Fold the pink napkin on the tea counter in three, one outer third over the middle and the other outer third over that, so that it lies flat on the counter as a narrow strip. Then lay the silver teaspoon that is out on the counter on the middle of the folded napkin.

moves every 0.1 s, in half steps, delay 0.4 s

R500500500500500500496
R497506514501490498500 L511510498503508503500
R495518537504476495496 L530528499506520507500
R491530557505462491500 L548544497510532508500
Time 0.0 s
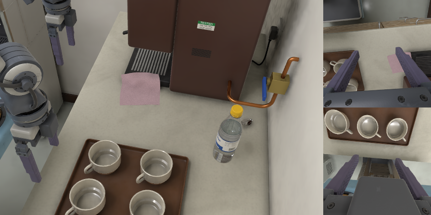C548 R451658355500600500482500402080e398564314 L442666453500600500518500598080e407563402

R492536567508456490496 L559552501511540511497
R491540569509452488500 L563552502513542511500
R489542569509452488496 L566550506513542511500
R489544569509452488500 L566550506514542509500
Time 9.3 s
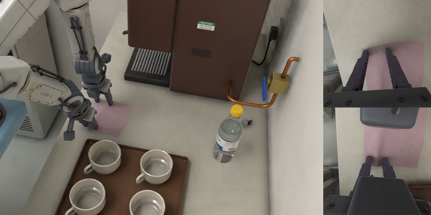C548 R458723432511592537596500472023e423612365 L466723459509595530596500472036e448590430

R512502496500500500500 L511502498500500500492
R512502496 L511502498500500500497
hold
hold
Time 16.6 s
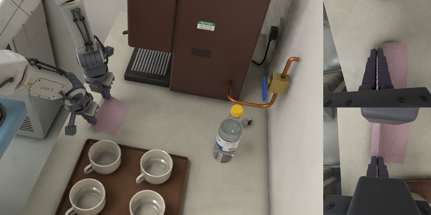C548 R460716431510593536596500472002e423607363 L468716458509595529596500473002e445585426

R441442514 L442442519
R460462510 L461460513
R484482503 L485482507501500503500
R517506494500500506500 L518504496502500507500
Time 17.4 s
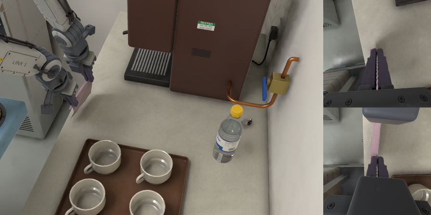C548 R447700435510593536596500472002e413595360 L455700462509595530596500473002e428573421

R579550476 L578548480
R575552477 L574550481
R570550479501500503500 L569548481
R563546479 L565546482502500501500
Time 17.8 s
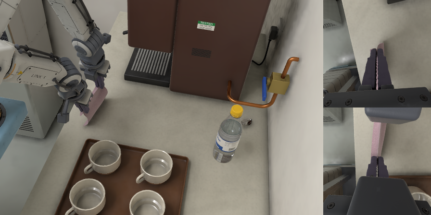C548 R457705432503592538596508472002e420600359 L465705459501595531596508473002e437577421

R561542480 L559542484
R554536482501500503500 L552536486501500503500
R549532484500500504500 L547530488501500503500
R542528486502500505500 L542524490502502505500
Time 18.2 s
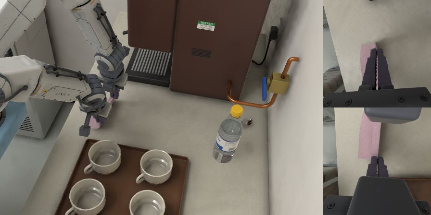C548 R468713429500592539595512472002e430609359 L476713456498595532596512473002e449585421

R537522488502500507500 L535520492502502505500
R530518490502500507500 L528518493502500507500
R524516492502500507510 L522514493502500505510
R517510494501500503500 L516508497
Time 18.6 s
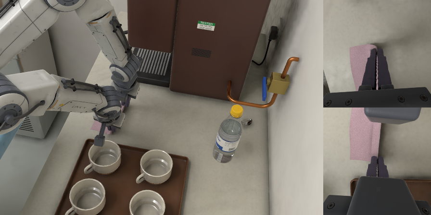C548 R477718426498592540595514472002e436616358 L485719454496594533595513473002e457592419

R514504497500500496516 L511504498501500496513
R515502495496500483500 L516502497497500484500
R521504495491500473504 L521502495493500474504
R524502494490500469500 L522502493492500471500
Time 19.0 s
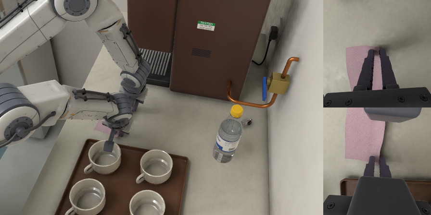C548 R481722425495591540595518472012e440622357 L489722453493594534595517473012e461597418

R521498495493500474500 L520500493491500473500
R515492495 L515494495495500485500
R512486496500500496500 L513486494498500495500
R514478497 L515478495
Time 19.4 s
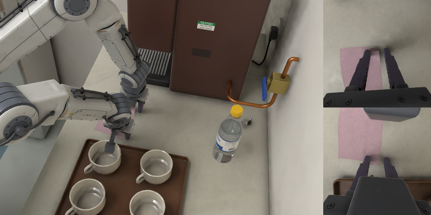C548 R484722424503592538596508472030e439622357 L492722452501595532596508473029e461597418

R514474497499500502503 L513474494499500502503
R504470501500500500500 L501472496
R486472508500500500509 L483472500500500500509
R451480518 L449478511
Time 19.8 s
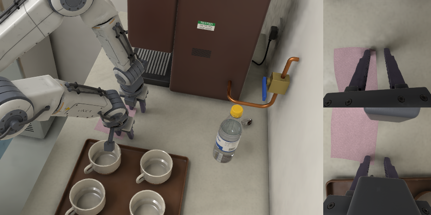C548 R486721423511593536596500472030e437619358 L495721451509595530596499473029e459595419

R417488527 L415488521
R397500530 L397500530
R392508532 L391508529
R412510524 L411510522
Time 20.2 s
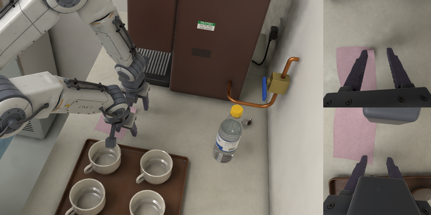C548 R487717423510593536596500472042e437617357 L495716451509595530596500473042e458592418

R443508515 L444508513
hold
hold
hold
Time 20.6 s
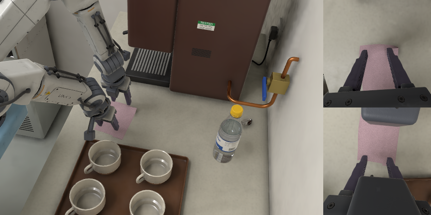C548 R471716428511593536596500472042e430611360 L479716455509595530596500473042e451587422

hold
R495510509500504500500 L498512506500504500500
R490520515500506500500 L496520511500508500500
R490528515500506500500 L496528511
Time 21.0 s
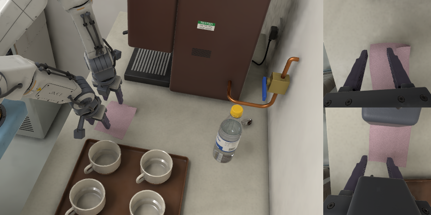C548 R466717429511593536596500472042e427610362 L474717456509595530596500473042e449587425

R495526509500504500500 L497526507
R497522501 L499522502
R498516499 L500516500
R500508500499500497500 L500508500499500497500
R500504500
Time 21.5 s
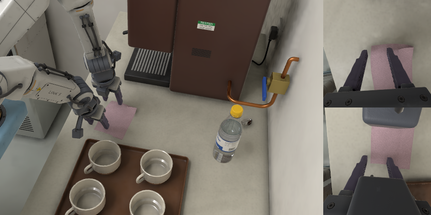C548 R465720431511593536595500470042e426612363 L473720458510595529595500470042e449589427

hold
R500502500500500500500
hold
hold
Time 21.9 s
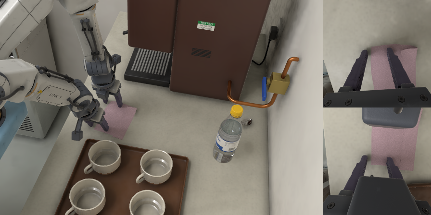C548 R464723431512593536595500469042e426614364 L473723458510595529595499469041e451591428

hold
R503500499500500500493 L503500499502500501494
R505500498500500500487 L505500498502500501487
R508500497 L510502497
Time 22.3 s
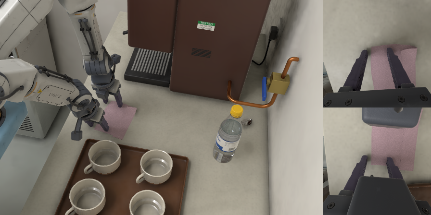C548 R465723432513593535595499469042e426614364 L473723458511595529595499469042e451591429

R510502497500500500492 L510502497500500500492
R510502497 L510502497
R510502497500500500494 L510502497500500500494
R510502495 L510502497
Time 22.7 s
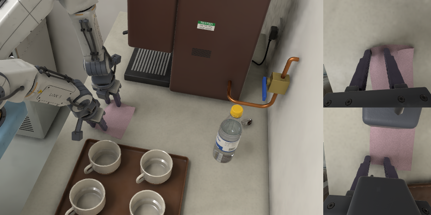C548 R465723431513593535595499469029e426614364 L474723458511595529595499469029e451591428

R510502495500500500494 L510502497500502500495
R512502496 L510502497
R510502497500500500497 L510502497499500502497
R510502497 L510502495
